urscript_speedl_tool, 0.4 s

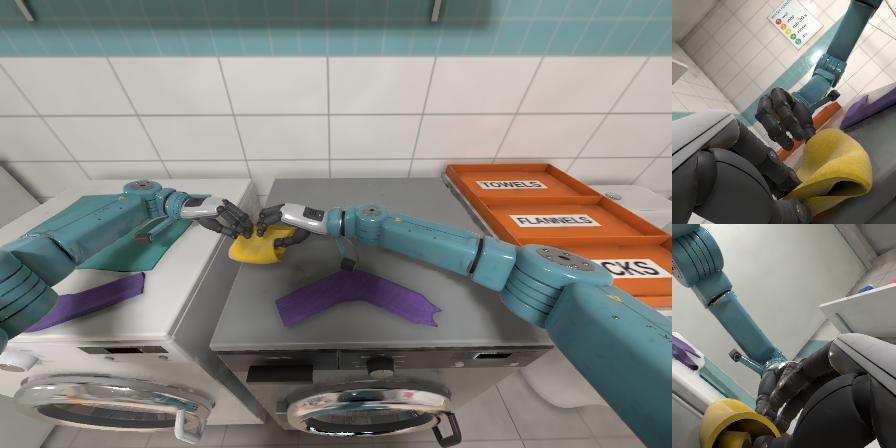R -145 341 360, -76 64 9, -64 -77 8, 27, tips 15 26 124, 21 67 126, 4 67 125. L -217 360 392, 65 76 -2, -76 65 3, 5, tips 15 -33 125, 22 -52 126, 7 -53 127. Base. Head 0 40. Camera 394, 0 65 76, 100 0 0

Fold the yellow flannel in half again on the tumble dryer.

speedl(in_tool([-0.050, 0.004, 0.001, 0.00, 0.00, 0.00]), a=5) # right
rq_move(184) # right
set_thumb([0.000, 0.000, 0.000]) # right
set_index([0.000, 0.000, 0.000]) # right
set_middle([0.000, 0.000, 0.000]) # right
speedl(in_tool([0.000, 0.000, 0.000, 0.00, 0.00, 0.00]), a=5) # left
rq_move(255) # left
set_thumb([0.000, 0.000, 0.000]) # left
set_index([0.000, 0.000, 0.000]) # left
set_middle([0.000, 0.000, 0.000]) # left
set_base([0.000, 0.000, 0.000])
set_head([0.00, 0.00])
